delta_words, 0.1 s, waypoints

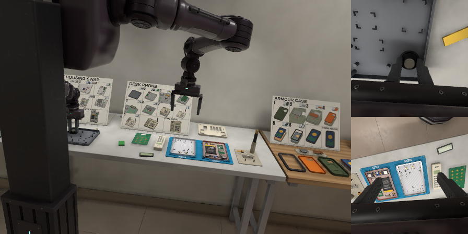R 78 357 1077, 0 100 0, -98 0 19, 110. L -518 596 1277, 0 100 0, -100 0 9, 28. Base. Camera 1400, 3 34 94, 100 -9 0

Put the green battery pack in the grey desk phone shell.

R right 0 tipaway 0 L up 30 tipaway 0
